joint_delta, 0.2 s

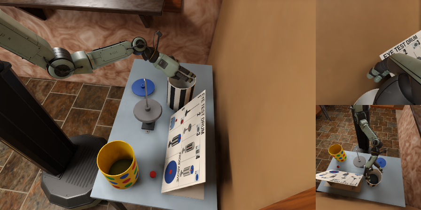R joints -44 22 68 -49 -51 125, 680 411 1021, 54 54 -65, 71 -71 0, 114, tips 20 -11 148, 30 121 150, 8 124 150, -14 48 80. Torso joints 842. Camera 760 -339 1715, -17 57 -80, 96 27 -1

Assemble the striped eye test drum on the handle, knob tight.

R502504492497493505484t500509501i500491500m500490500r500500500
